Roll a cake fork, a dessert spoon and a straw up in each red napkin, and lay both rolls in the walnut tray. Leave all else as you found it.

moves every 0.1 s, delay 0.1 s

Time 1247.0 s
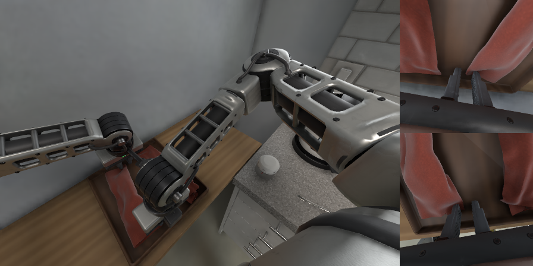C545 R475610281486599503570508571021e533534327 L433610322469594518430491429021e397543267 E478545

L497503498
R497502498499500501496 L497503498500500500496
R497502497 L497502497
R497502497500500500496 L497503498500500500496
L497503498
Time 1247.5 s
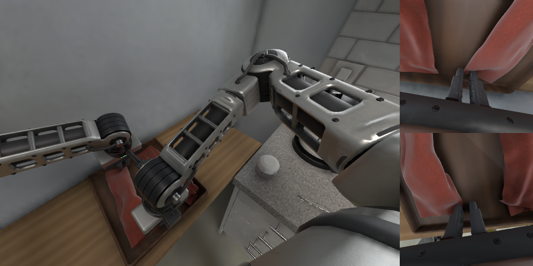C545 R474610280486599503570508571009e531534326 L432610322469593518430491429008e396543266 E478545

R497501497499500501491 L497503497500500500495
R497501497 L497503497
R497501498 L497503498
L498503498
R498502499
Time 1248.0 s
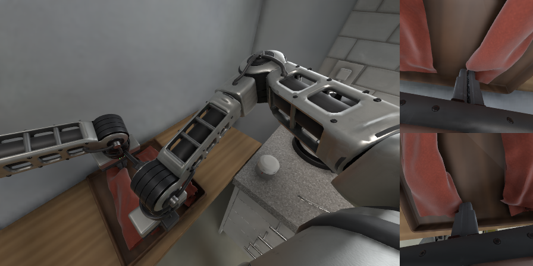C545 R473611279485599502570509571000e531534326 L432610321469593519430491429002e395543265 E478545

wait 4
R499502500
R500502501
R501502502
R502502503500500500500
R503502505
R504503506
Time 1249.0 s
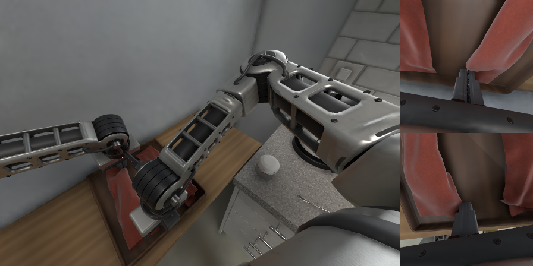C545 R474611280485599502569510571000e532534327 L432610321469593519430491429002e395543265 E478545

R504503506
R504503505
hold
hold
hold
